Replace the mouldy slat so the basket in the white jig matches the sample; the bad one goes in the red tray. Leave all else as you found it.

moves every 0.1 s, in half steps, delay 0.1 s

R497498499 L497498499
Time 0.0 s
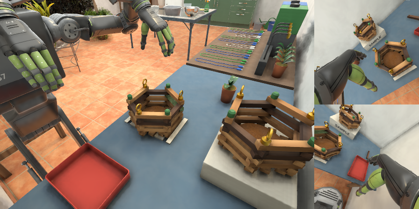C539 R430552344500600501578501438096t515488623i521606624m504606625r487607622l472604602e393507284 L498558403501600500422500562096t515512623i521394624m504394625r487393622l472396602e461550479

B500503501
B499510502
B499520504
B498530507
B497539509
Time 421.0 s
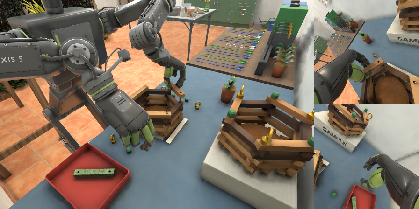C539 R488582315500600501584500446034t515522624i524571625m507571625r490540566l478540559e394528306 L516586382500600500410500456014t515467624i523438625m506439625r490457555l478458551e506522445

L500508504
L500510504
L499510503
L499510503
L499510503
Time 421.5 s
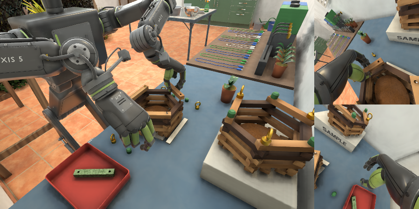C539 R488582315500600501584500446034t515522624i524571625m507571625r490540566l478540559e394528306 L516589382500600501410500457014t515467624i523438625m506439625r490457555l478458551e506523445

L499510503
L499508503
L499508503
L499510503
L499510503
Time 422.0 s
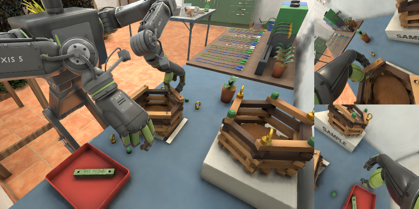C539 R488582315500600501584500446034t515522624i524571625m507571625r490540566l478540559e394528306 L516592382500600501410500457014t515467624i523438625m506439626r490457555l478458551e507525444

L499510503
L499508503
L499506503
L499498503
hold
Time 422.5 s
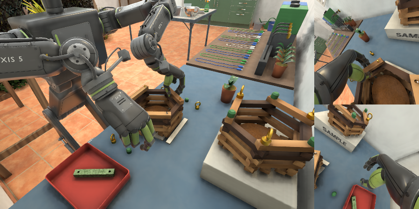C539 R488582315500600501584500446034t515522624i524571625m507571625r490540566l478540559e394528306 L516594382500600501410500457014t515467624i523438625m506439625r490457555l478458551e507526444

hold
hold
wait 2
R498500505500498500500 Lt500491497i500504498
R492510512500490500500 Lt500496499i500502499m500502499
R483524522500480500500 Lt500501500i500499500m500499500
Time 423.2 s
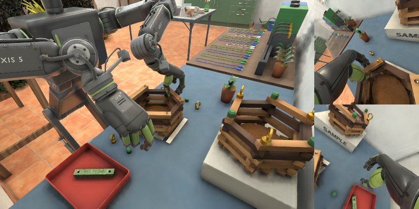C539 R488584316500600501586500448034t515522624i524571625m507571625r490540566l478540559e393529306 L516594382500600501410500457014t515468624i524439625m506439625r490457555l478458551e507526444

R471542535500464500500 Lt500502500i500497500m500497500
R461558548500452500500 L499494503t500504500i500495500m500496500
R456568557500444500500 L499478503t500509500i500491500m500491500r500502502l500501502
R455572559500440500500e468532491 L500460506497504499500i500493500r500501503
R460564551500446500500 L504456520498524501500t500505500r500502507l501502505
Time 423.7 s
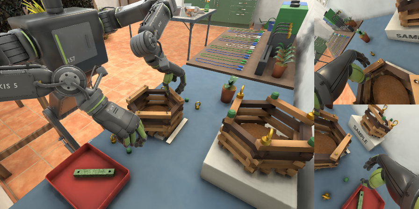C539 R478600329500600500600500492034t515522624i524571625m507572625r490540566l478540559e384537302 L516590382500600500409500458031t515476624i524430625m506430625r490458557l478459553e507524445

R470554542500458500500 L507460538498546501500l500501504
R483542526500476500500 L513470570498558501500r500501503l500500503
R493532514 L517478596498562501500r500500502l500500502e516492651
R498516505 L519482607498568501500r500500502e503506672
R499504503 L518482607500574500500r500500502e485526683
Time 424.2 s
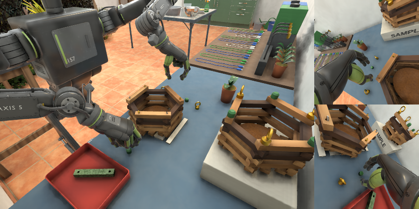C539 R473611335500600500599500512034t515522624i524571625m507572625r490540566l478540559e382542302 L520582402499600499401500511034t514478624i524429625m506429626r490460564l478460558e510521481

L517478605500574500500r500500502l500500501
L518476603500574500500r500500502
L518474598500572500500
L519476594500568500500l501501501
L518476588500564500500
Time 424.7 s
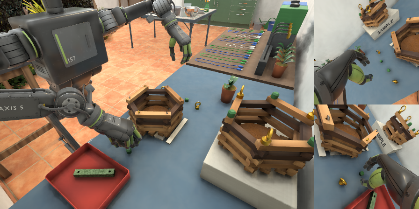C539 R473611335500600500599500512034t515522624i524571625m507572625r490540566l478540559e382542302 L525576430499600500430500572034t514478624i524429625m506429626r490460566l478460559e496536523

L516476582500562500500
L511480565499550498500
L506488543499532498500
L502494521500516500500
L499496507
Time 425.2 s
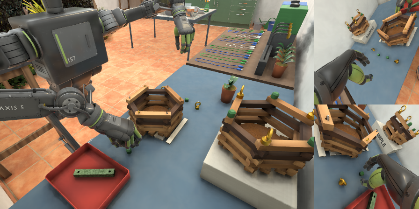C539 R474611335500600500599500512034t515522624i524571625m507572625r490540566l478540559e382542302 L528573445500600499462501593034t514478624i524429625m506429626r490460566l479461559e487544533

hold
hold
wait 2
L497498497
hold
L496498500
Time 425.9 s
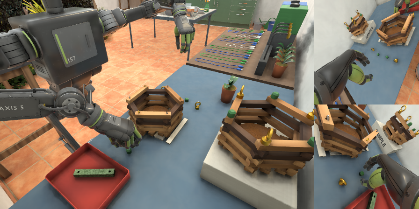C539 R473611335500600500599500512034t515522624i524571625m507572625r490540566l478540559e382542302 L528573445499600499462500593034t514478624i524429625m506429626r490460566l479461559e487544533

hold
hold
R504514498500498500500
R508530499t500505500i500495500m500495500 L497498499
R506534500
